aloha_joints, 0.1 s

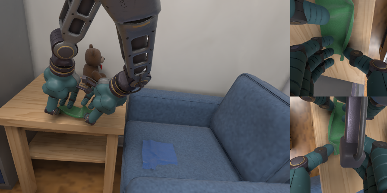R joints -23 93 22 71 -2 41 -54, 378 485 648, -51 41 -76, 15 91 39, 26, tips 0 -29 232, 37 26 235, 0 26 234, -37 25 235. L joints -1 64 -46 138 5 -15 56, 235 513 639, -22 33 -92, -18 -94 -29, 25, tips 0 28 232, 37 -26 235, 0 -26 235, -37 -26 234. Torso joints 51. Camera 517 -210 1128, 12 87 -47, 99 -5 15
[-0.023, 1.117, -0.806, 2.403, 0.094, -0.267, 0.985, 0.13, 0.000, 0.028, 0.232, 0.037, -0.026, 0.235, 0.000, -0.026, 0.235, -0.037, -0.026, 0.234, -0.404, 1.619, 0.378, 1.237, -0.034, 0.720, -0.940, 0.13, 0.000, -0.029, 0.232, 0.037, 0.026, 0.235, 0.000, 0.026, 0.234, -0.037, 0.025, 0.235, 0.051]

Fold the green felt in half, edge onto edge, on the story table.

[-0.040, 1.125, -0.798, 2.419, 0.109, -0.277, 0.993, 0.13, 0.000, 0.028, 0.231, 0.037, -0.026, 0.235, 0.000, -0.026, 0.235, -0.037, -0.025, 0.235, -0.392, 1.602, 0.371, 1.274, -0.027, 0.702, -0.952, 0.13, 0.000, -0.029, 0.232, 0.037, 0.026, 0.235, 0.000, 0.025, 0.235, -0.037, 0.025, 0.235, 0.052]
